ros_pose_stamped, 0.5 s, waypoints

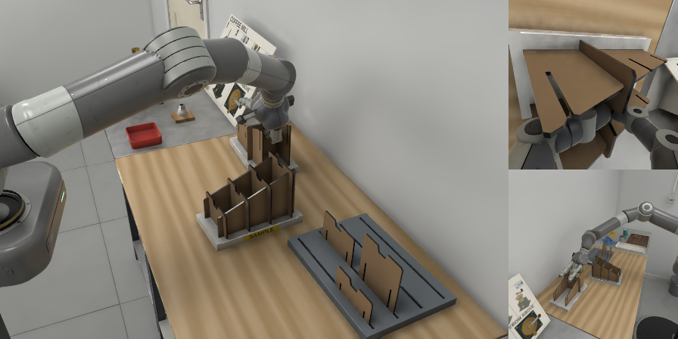R 662 493 111, 5 51 -86, -26 84 48, 0, tips 0 7 167, 30 126 155, 0 26 177, -30 126 156. Camera 415 -767 825, 13 83 -55, 99 -16 -1
pose: {position: {x: 0.6617, y: 0.4934, z: 0.1111}, orientation: {x: -0.120, y: 0.957, z: 0.258, w: 0.059}}
gripper: {position: 0.0000}
thumb: {thumb_x: 0.0000, thumb_y: 0.0067, thumb_z: 0.1672}
index: {index_x: 0.0303, index_y: 0.1262, index_z: 0.1552}
middle: {middle_x: 0.0000, middle_y: 0.0258, middle_z: 0.1774}
ring: {ring_x: -0.0303, ring_y: 0.1263, ring_z: 0.1555}

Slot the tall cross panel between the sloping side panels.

pose: {position: {x: 0.6616, y: 0.4934, z: 0.1108}, orientation: {x: -0.120, y: 0.957, z: 0.258, w: 0.059}}
gripper: {position: 0.0184}
thumb: {thumb_x: 0.0000, thumb_y: -0.0039, thumb_z: 0.1725}
index: {index_x: 0.0303, index_y: 0.1263, index_z: 0.1551}
middle: {middle_x: 0.0000, middle_y: 0.0364, middle_z: 0.1772}
ring: {ring_x: -0.0303, ring_y: 0.1256, ring_z: 0.1562}
